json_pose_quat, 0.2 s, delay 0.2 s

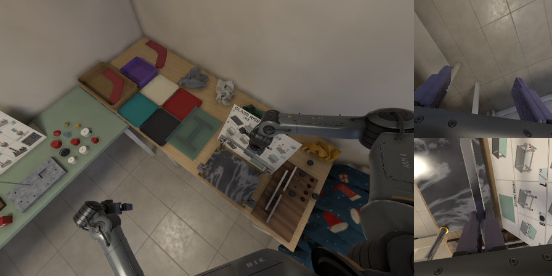R 379 -298 248, 0 0 -100, 56 -83 0, 11. L 304 395 204, 0 0 -100, 0 100 0, 94. Base. Head -17 68. Camera 215 -17 1027, 37 -11 -92, -30 -96 0
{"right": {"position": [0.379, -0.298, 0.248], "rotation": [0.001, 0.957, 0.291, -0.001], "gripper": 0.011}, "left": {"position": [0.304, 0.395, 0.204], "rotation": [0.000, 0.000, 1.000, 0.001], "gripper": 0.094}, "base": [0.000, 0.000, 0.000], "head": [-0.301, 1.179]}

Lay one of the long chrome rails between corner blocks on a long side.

{"right": {"position": [0.389, -0.290, 0.230], "rotation": [0.001, 0.949, 0.316, -0.001], "gripper": 0.000}, "left": {"rotation": [0.000, 0.000, 1.000, 0.000]}}
